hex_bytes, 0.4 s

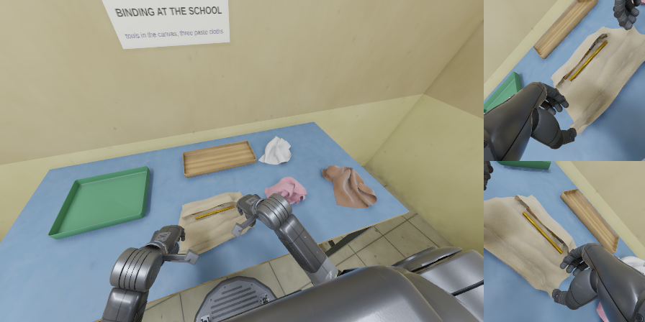R 18 596 274, 2 100 -4, -53 4 85, 40, tips 15 19 124, 21 74 126, 4 74 125, -13 75 122, -28 77 109. L -207 596 171, 0 100 -4, 10 -4 -99, 40, tips 15 -19 124, 21 -74 126, 4 -74 125, -13 -75 122, -27 -77 109. Base. Camera 663, 0 72 69, 100 0 0

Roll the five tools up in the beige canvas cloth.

8077E680B83B82485A94B8008008008008008008008008008008008008008008008068208037C681F7A294A800800800800800800800800800800800800800800800800800800
